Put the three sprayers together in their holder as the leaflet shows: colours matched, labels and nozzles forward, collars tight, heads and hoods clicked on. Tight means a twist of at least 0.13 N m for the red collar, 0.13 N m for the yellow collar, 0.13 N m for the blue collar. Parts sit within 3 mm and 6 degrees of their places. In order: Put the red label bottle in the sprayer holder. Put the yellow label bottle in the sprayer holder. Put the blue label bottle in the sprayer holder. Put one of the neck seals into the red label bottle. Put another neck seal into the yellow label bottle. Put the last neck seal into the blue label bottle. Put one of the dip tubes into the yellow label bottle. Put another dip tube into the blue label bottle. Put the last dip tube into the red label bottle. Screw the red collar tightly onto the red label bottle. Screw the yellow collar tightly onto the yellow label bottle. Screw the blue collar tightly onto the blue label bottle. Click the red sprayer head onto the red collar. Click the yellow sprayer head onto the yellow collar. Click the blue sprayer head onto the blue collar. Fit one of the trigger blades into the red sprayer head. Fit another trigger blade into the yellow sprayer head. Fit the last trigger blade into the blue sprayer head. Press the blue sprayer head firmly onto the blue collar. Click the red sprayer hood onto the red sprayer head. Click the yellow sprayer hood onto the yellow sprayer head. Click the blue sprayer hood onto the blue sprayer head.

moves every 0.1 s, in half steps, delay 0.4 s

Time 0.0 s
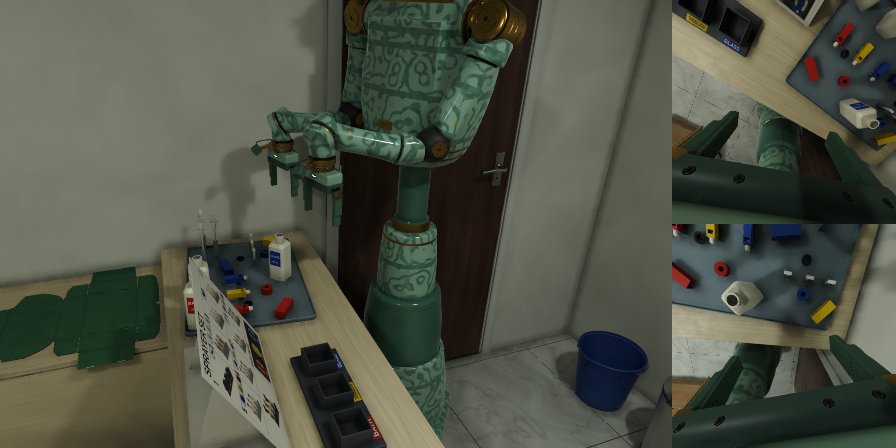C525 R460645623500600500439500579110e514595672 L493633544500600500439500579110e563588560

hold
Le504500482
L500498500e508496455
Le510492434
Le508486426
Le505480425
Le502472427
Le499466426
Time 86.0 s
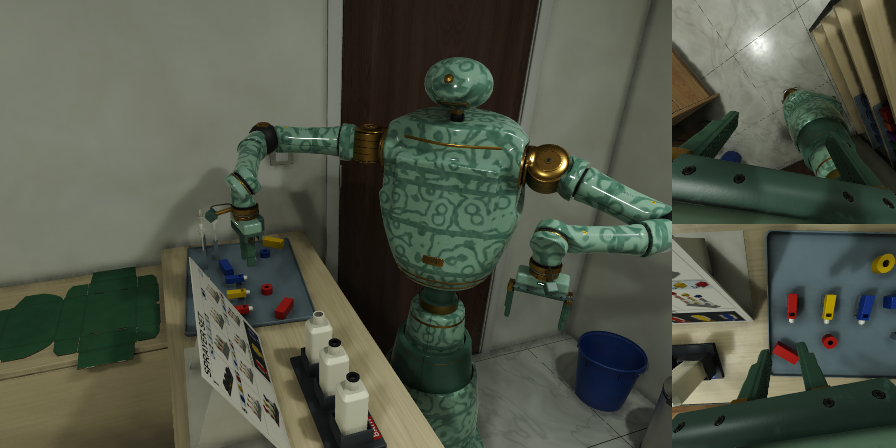C525 R440664544501600499452501587033e449600616 L621678497500600500410500543110e693618502

R418510585501498502500
R418512585500496500500
R417512583
R420512579501498502500
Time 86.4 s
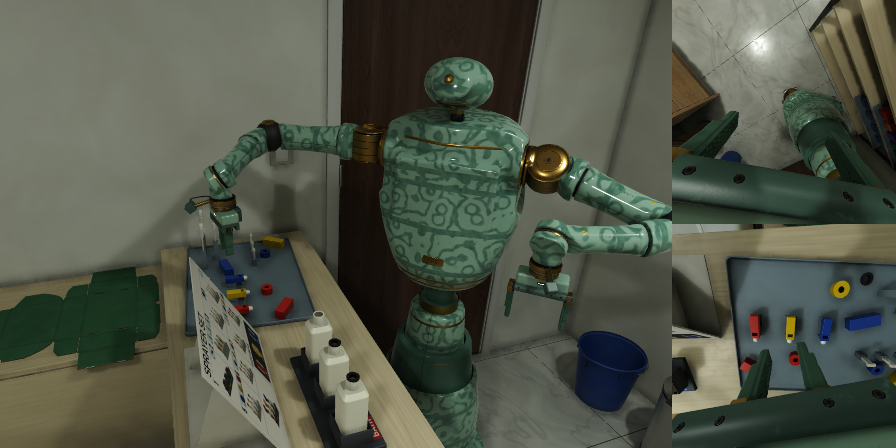C525 R422666562501600500450501587033e452601627 L621678497500600500410500543110e693618502

R421514581
R426522578501498502500
R442550561
R458580540
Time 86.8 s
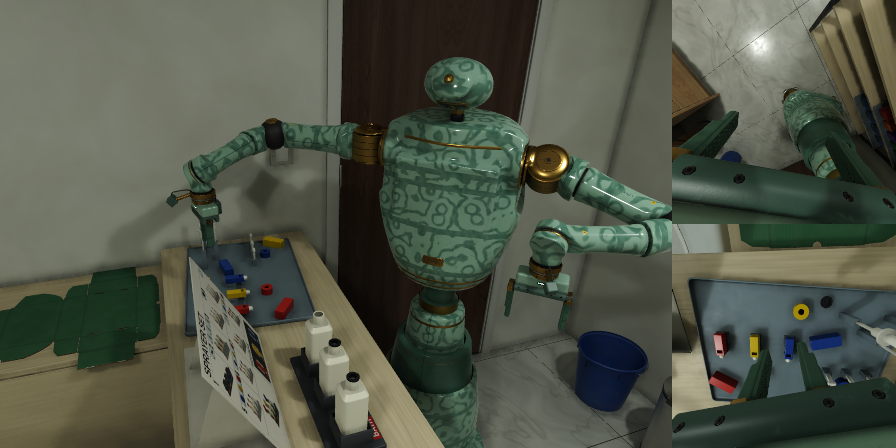C525 R405669580501600500448501586033e453602632 L621678497500600500410500543110e693618502

R479602520
R494606506
R502594499e490524456
R502576499e494522458
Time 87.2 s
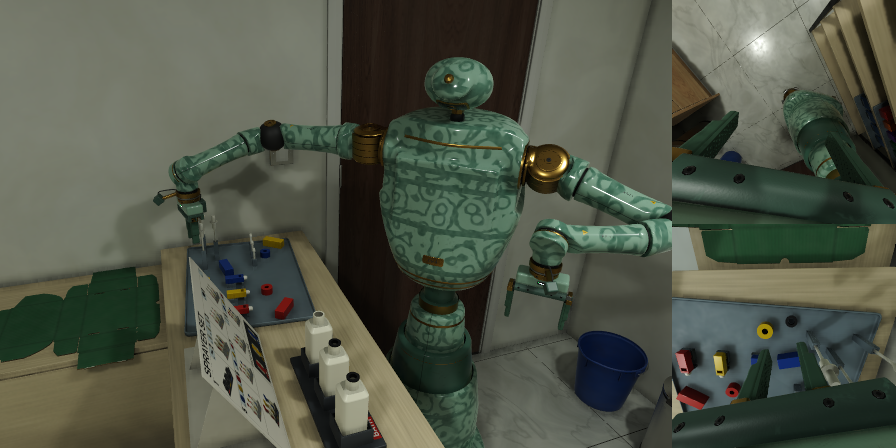C525 R392679593501600500447501585033e452603628 L621678497500600500410500543110e693618502

R501552497
R503532501
R502514499
R500504500
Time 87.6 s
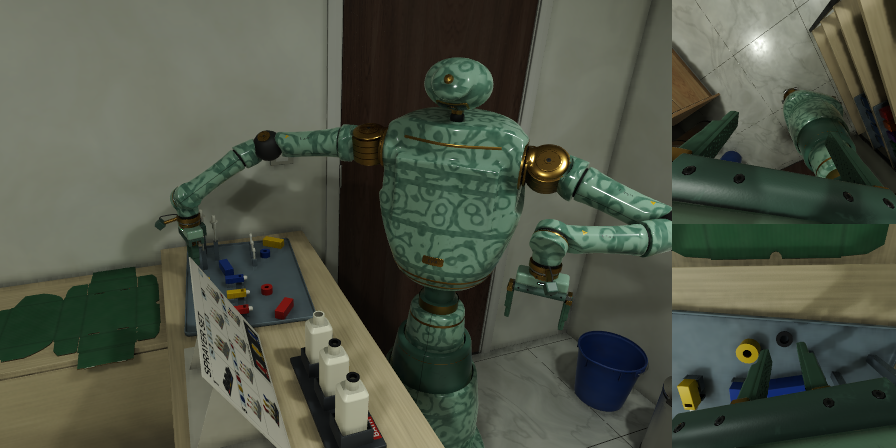C525 R391699594501600500447500585033e450609618 L621678497500600500410500543110e693618502

hold
hold
R500512500
R499524498
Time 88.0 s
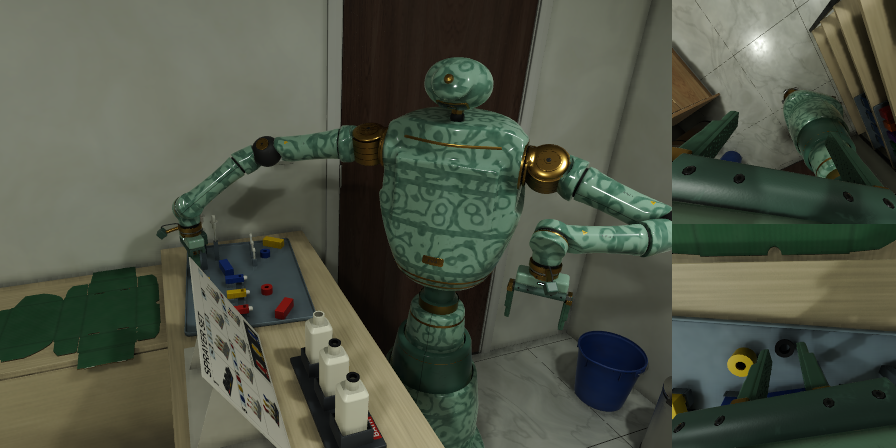C525 R391703594500600500448500585033e450611616 L621678497500600500410500543110e693618502

R499524498
R500514500
R501506502
hold
hold
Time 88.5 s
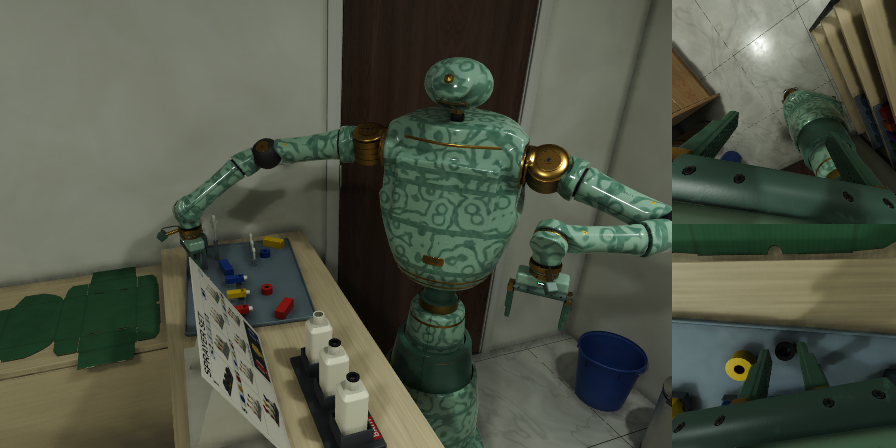C525 R391707594501600500447500585033e450614613 L621678497500600500410500543110e693618502

hold
R500498500500500500467
hold
R500500500
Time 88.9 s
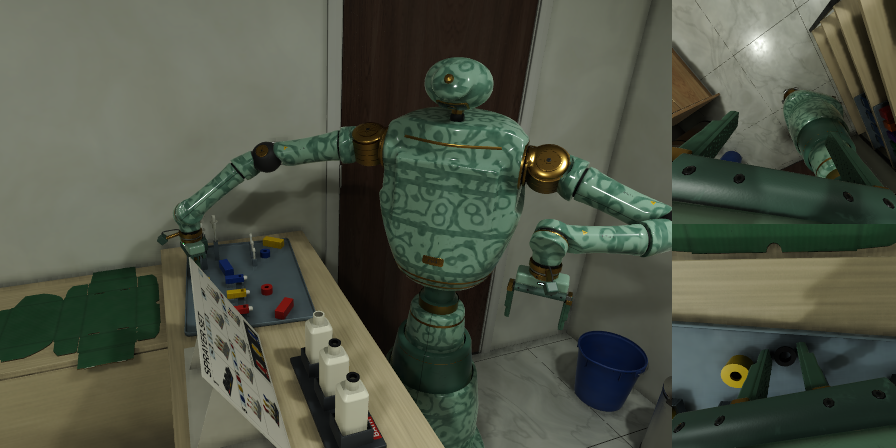C525 R391708594500600500447500585033e450614613 L621678497500600500410500543110e693618502

hold
R500494500
R500484500
R501474502
R501468502
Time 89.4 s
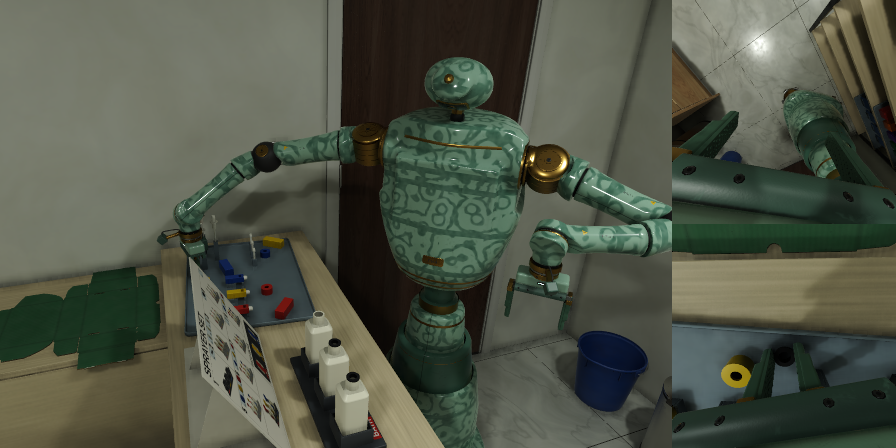C525 R391708594500600500447500585025e450615612 L621678497500600500410500543110e693618502

R500470500
R500478500
R500488500
hold
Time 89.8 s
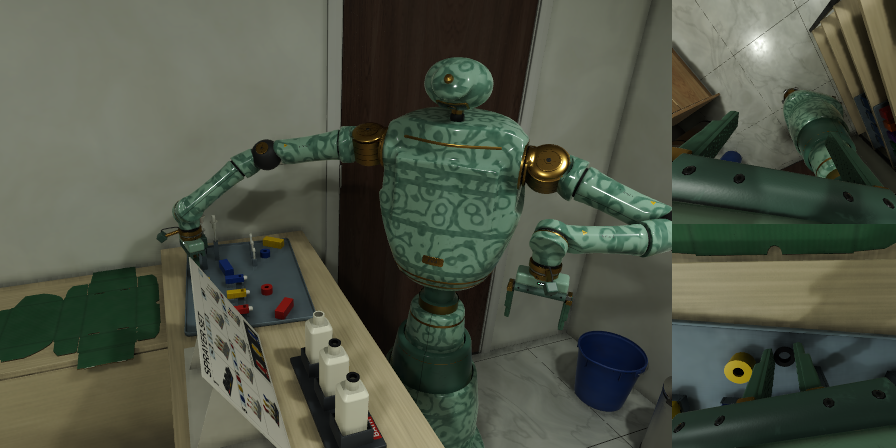C525 R391704594500600500447500585025e450611616 L621678497500600500410500543110e693618502

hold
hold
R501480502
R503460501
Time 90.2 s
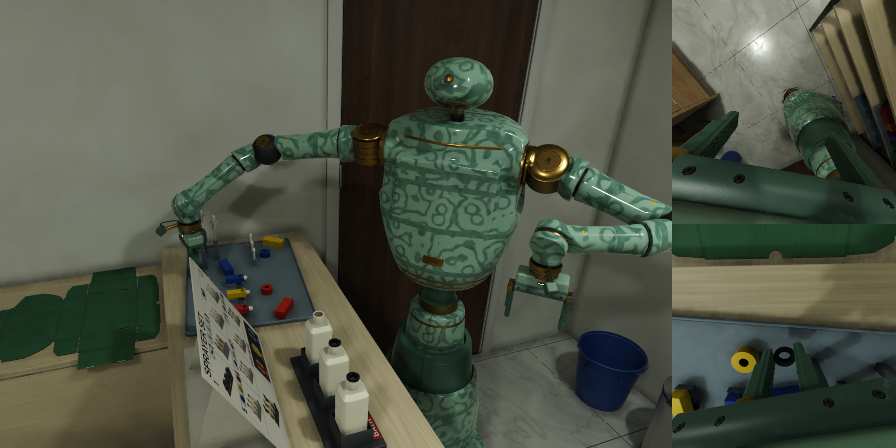C525 R391700594500600500448500585025e450610617 L621678497500600500410500543110e693618502

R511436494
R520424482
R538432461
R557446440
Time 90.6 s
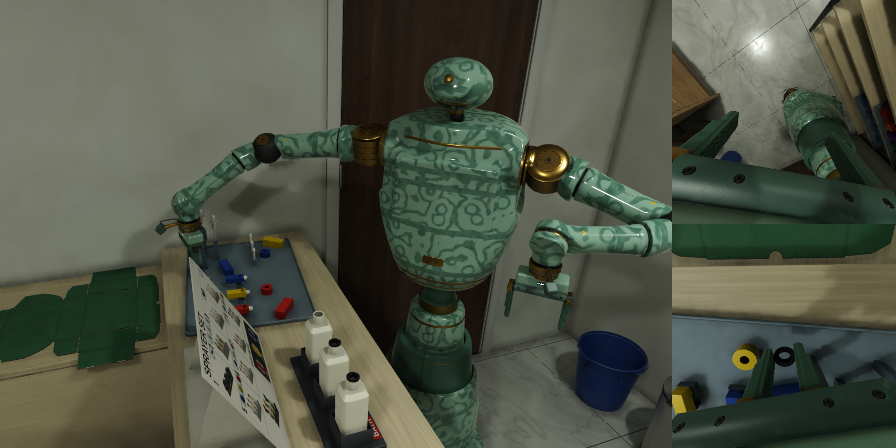C525 R391696594500600500447500585025e450608620 L621678497500600500410500543110e693618502

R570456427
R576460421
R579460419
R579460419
